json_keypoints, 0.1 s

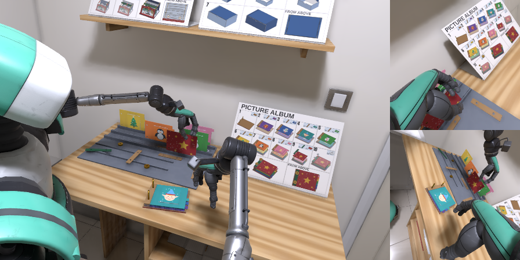R 481 19 168, -1 -2 -100, 6 100 -2, 86, tips 15 -4 124, 24 97 126, 6 97 125, -10 41 66, -21 39 60. L 589 357 163, 18 -15 -97, -94 -32 -13, 22, tips 15 -29 124, 24 -65 125, 6 -66 125, -10 -41 66, -22 -39 59. Base. Camera 147 -502 679, 42 78 -45, 89 -44 8
{"right": {"points": [482.4, 21.4, 287.6, 478.4, -33.5, 168.6, 484.5, 72.1, 166.7], "thumb": [15.5, -3.6, 124.4], "index": [23.7, 96.9, 125.5], "middle": [6.1, 97.5, 125.3], "ring": [-9.7, 40.7, 65.8], "little": [-21.4, 38.9, 59.6]}, "left": {"points": [566.8, 375.2, 280.0, 569.2, 350.5, 160.8, 608.6, 364.1, 166.2], "thumb": [14.8, -28.5, 124.4], "index": [23.5, -65.4, 125.2], "middle": [6.1, -65.8, 125.3], "ring": [-10.0, -40.6, 66.2], "little": [-21.5, -38.9, 59.5]}, "base": [0.0, 0.0, 0.000]}

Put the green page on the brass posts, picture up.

{"right": {"points": [482.4, 21.3, 287.6, 478.4, -33.4, 168.6, 484.4, 71.9, 166.7], "thumb": [15.5, -3.5, 124.4], "index": [23.7, 97.1, 125.5], "middle": [6.0, 97.6, 125.3], "ring": [-9.8, 40.8, 65.9], "little": [-20.9, 39.2, 59.7]}, "left": {"points": [609.1, 405.0, 271.9, 621.1, 376.2, 154.2, 656.3, 397.8, 159.9], "thumb": [14.8, -28.3, 124.8], "middle": [6.1, -65.6, 125.5], "ring": [-10.1, -40.8, 66.2], "little": [-21.2, -38.9, 58.9]}}
